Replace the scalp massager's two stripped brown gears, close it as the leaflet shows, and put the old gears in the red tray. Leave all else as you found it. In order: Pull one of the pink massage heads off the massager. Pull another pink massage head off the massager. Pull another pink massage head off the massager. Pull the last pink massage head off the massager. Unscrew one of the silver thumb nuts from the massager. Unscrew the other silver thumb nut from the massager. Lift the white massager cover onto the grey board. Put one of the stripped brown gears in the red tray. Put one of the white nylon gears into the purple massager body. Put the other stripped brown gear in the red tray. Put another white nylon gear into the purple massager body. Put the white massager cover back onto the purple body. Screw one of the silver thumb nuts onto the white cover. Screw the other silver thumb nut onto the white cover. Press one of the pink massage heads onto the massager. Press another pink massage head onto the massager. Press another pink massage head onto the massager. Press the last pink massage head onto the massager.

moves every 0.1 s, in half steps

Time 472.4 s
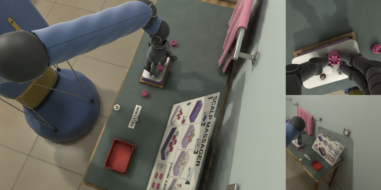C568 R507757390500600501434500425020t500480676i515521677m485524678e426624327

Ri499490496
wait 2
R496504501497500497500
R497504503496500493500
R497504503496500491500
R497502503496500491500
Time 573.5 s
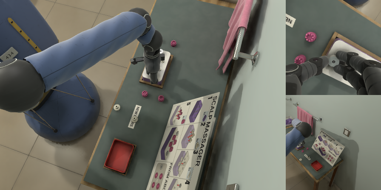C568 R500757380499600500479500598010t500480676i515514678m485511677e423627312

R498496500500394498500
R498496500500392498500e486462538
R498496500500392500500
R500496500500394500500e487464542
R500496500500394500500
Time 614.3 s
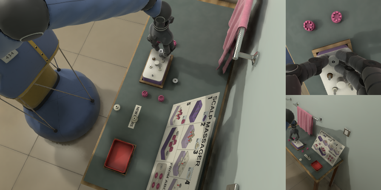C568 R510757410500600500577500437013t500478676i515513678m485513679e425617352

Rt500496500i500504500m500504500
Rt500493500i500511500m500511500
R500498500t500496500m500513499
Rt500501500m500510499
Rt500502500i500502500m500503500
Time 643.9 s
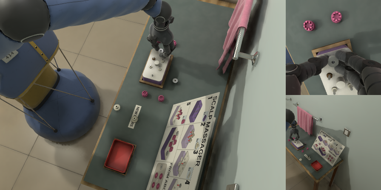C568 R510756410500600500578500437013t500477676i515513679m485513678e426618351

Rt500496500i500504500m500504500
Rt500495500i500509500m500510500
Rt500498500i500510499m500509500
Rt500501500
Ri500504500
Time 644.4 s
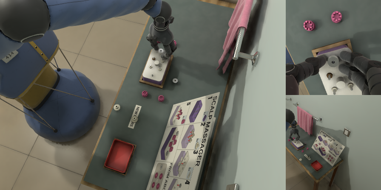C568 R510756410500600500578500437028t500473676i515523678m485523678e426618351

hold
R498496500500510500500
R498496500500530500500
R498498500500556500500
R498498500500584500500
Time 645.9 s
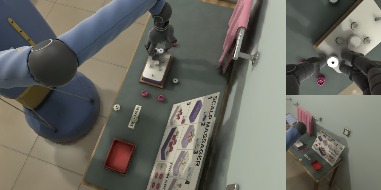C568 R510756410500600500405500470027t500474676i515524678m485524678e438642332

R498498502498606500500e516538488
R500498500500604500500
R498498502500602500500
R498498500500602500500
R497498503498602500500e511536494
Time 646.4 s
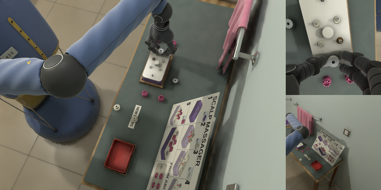C568 R510756410500600500420500561028t500474676i515525678m485524678e441652327

R498498502498602500500
R498500502500600500500
R498498500500596500500e502504498
R498498498500590500500e497492503
R498494502500588500500
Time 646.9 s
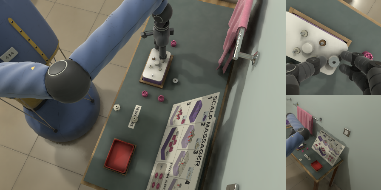C568 R510756409500600499497501600028t500474676i515525678m485524678e442656326

R498500502500590500500e505518495
R500500500500592500500e500496500
R498498500500594500500
R496498501500598500500e501508496
R498498500500594500500e498496498
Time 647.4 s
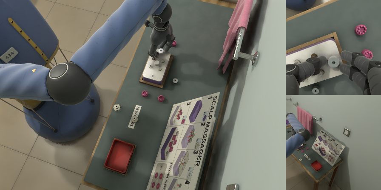C568 R510757409499600500574500567028t500474676i515525678m485524678e443658325

R500496500500590500500e500498498
R498498500500578500500e498494500
R498498500500562500500e493478506
R498496502500536500500e491476506
R498496502500514500500
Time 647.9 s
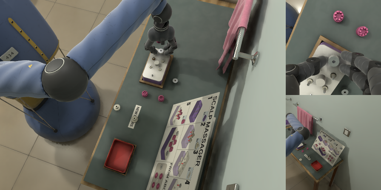C568 R510756409500600500599500511028t500474676i515525678m485524678e441653326

hold
hold
Rt500502500i500497500m500499500
Rt500504500i500495500m500496500
Rt500504500i500495500
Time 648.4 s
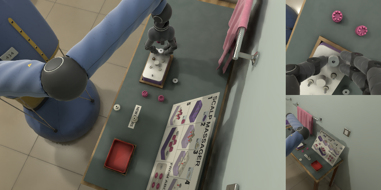C568 R510756409499600500599501510026t500475676i515523678m485524678e441653327

Rt500504500i500495500m500496500
Rt500504500i500495500m500496500
Rt500499500i500495500m500496500
Ri500495500m500496501
Ri500495500m500496501
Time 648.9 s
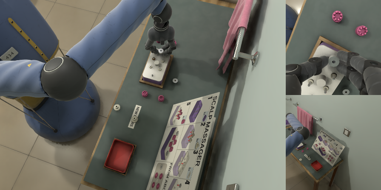C568 R510756409499600500599501510016t500478677i515516678m485517678e441653327

R498498500500498500500i500499500m500495500
R498498500500482500500m500494499e495482505
R498498500500460500500m500494499
R498496502500434500500t500502499i500496498m500498499e490470512
R498498502502412500500t500506498i500493497m500497498
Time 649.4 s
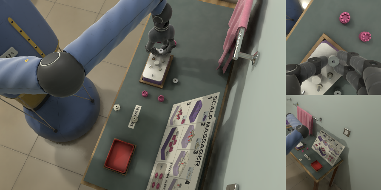C568 R510756409499600500596501530014t500477677i515516679m485512678e440648328

R497496503500400500500t500509497i500490497m500495498e487464517
R496496501500398500500m500495498
R498496502500398500500e485460524
R498496500502396500500
R498496500500394500500i500492497
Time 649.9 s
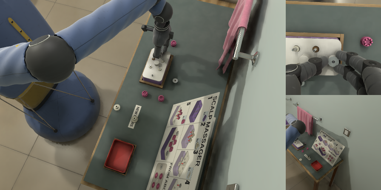C568 R510756410499600500526500597012t500479676i515514679m485511678e436638334

R498496500500394500500e483460532
R498496502500392500500
R498496500500392500500
R498496500502392500500e479460535
R498496498502394498500
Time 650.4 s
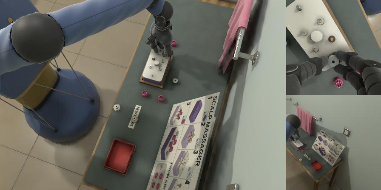C568 R510756410499600499441500581012t500479676i515514678m485511677e431626343

R498496498500394498500
R500496498500394500500e480464541
R500496500500398500500
R500496500502408498500e489482523
R498496498502414500500e498500500
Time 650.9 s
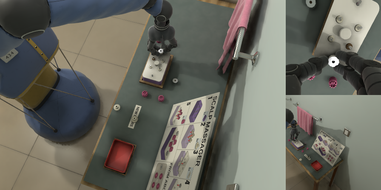C568 R510756410500600499400500491011t500479676i515514678m485511677e425617353

R498496498500414500500e503504493
R498496500500414500500e503502497
R498496502500416498500e503504495
R498498500500416498500e502502498
R498498500500416500500e502504498
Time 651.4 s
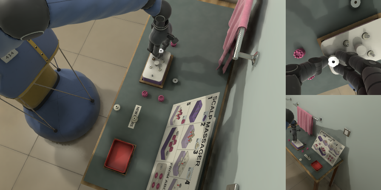C568 R510756410501600500430500429011t500479676i515514678m485511677e425617352

R500496500500414500500e502504498
R498498500500414500500e502504498
R498496500500414500500e505504493
R500496502500416500500
R500498502500416500500e500502502
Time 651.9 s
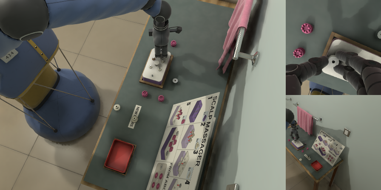C568 R510756410500600500509500400011t500479676i515513678m485511677e425616353

R498496502500414500500e502504498
R498498500500414500500e504508491
R498498500500424500500e506508490
R498498502500436500500e508510488
R500496502500458500500
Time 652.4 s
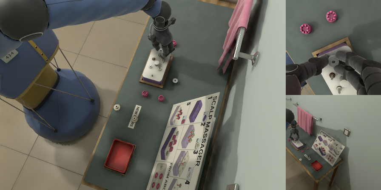C568 R510756409500600500568500427011t500479676i515514678m485511677e425617351

R498494500500482500500
hold
Rt500504499i500495498m500497499
hold
hold
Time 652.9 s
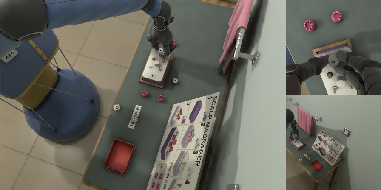C568 R510756409500600500578500437012t500478676i515513678m485511678e425617351

Rt500505498
hold
hold
R500496502
R500494502
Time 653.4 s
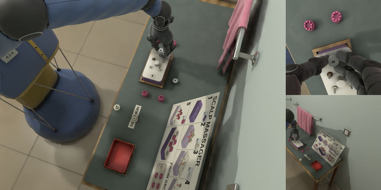C568 R510756409500600500577500437012t500478676i515513678m485511678e425617351

R498492500
R498492500
R498494500
hold
hold
R498494500
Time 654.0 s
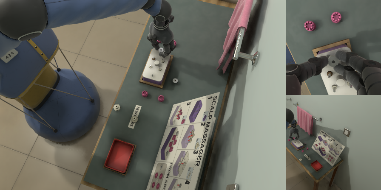C568 R510755409500600500577500437012t500478676i515513678m485511678e425616351

R498492500
R498492500
R498494500
R498490500
R498486500
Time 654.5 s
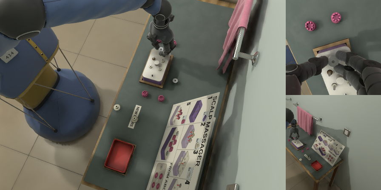C568 R510753409500600500577500437012t500478676i515513678m485511678e424615351

R498480500
R500478500
R507478496500508500500
R516480490500518500500
R525488484500528500500
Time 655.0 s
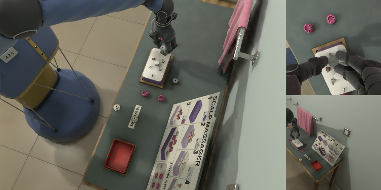C568 R512748408500600501572500430012t500478676i515513678m485511678e423614351

R531496481500534500500
R531500481500536500500
R533498481500538500500t500506498i500494498
R533498481500538500500t500507498
R533498481500538498500t500508497i500493497m500496498e526538486
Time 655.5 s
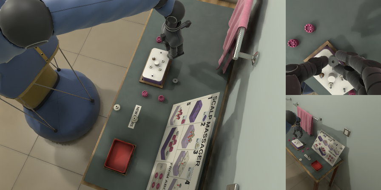C568 R521748402500600501544501410011t500479676i515513678m485511678e427620348

R533498481498538498500e529546481
R533500481498538500500
R531500481500538500500
R531502483500536498500
R525510484498536498500
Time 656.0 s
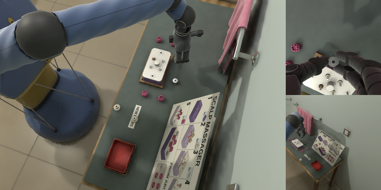C568 R530749397500600501511501401011t500479676i515513678m485512677e433629345

R518520490498538500500
R509530494500538500500
R502536498500538498500
R498536500500538498500
R497536503500534498500
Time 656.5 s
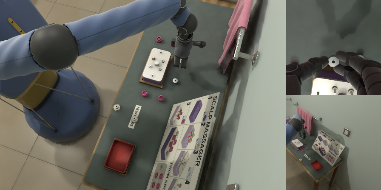C568 R532758396500600501476501403011t500479676i515513678m485512677e438638342

R498534500500524500500
R498532500500514500500
R498528500
R498522500
R498516502
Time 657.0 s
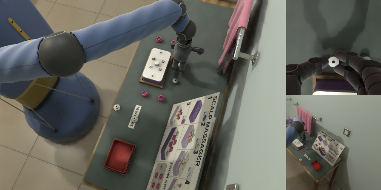C568 R532766396500600500467501406011t500479676i515513678m485512677e441645341

R498514502
R498510500
R498504500
R498500500
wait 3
R498500500
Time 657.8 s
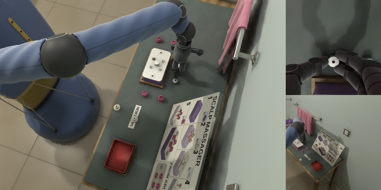C568 R532769396500600500467501405011t500479676i515513678m485512677e441646340

hold
R498500500
hold
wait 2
Rt500503499i500496498m500498499
Rt500499500i500499500m500499500
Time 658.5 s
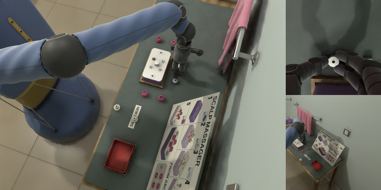C568 R532769396500600500467501405011t500479676i515514678m485512677e441647340

Rt500499500i500501500m500501500
Rt500498500i500503500m500503500
Rt500497500i500504500m500505500
Rt500492500i500512500m500513500
Rt500494500i500510500
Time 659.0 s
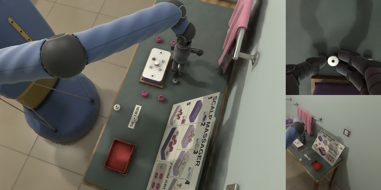C568 R532769396501600500467501405027t500472676i515522678m485520677e441647340

Rt500498501
Rt500502501
hold
Rt500501500
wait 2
R498492500
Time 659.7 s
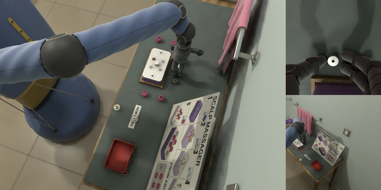C568 R532769396501600500467501405031t500473677i515526678m485526678e441647340

R498486500
R498474500
R498462502
R498450502
R498442500500502500500
